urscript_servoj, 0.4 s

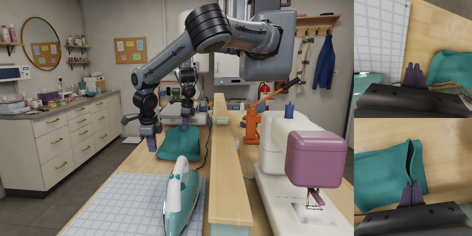R joints 100 7 -128 112 -57 -11 12, 380 -57 96, 14 -6 -99, 0 -100 6, 6. L joints 99 60 -124 102 -54 11 -49, 455 322 123, 1 -26 -96, 0 -96 26, 4. Torso joints 630. Base. Camera 210 1111 452, 17 -95 -25, -99 -17 -3
servoj([1.7468, 0.1197, -2.2266, 1.9634, -1.0030, -0.1874, 0.2027]) # right
rq_move(238) # right
servoj([1.7328, 1.0554, -2.1603, 1.7827, -0.9384, 0.1847, -0.8542]) # left
rq_move(243) # left
set_torso([0.630])
set_base([0.000, 0.000, 0.0000])

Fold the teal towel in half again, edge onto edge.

servoj([1.7429, 0.1231, -2.2288, 1.9553, -0.9999, -0.1758, 0.1908]) # right
rq_move(240) # right
rq_move(236) # left
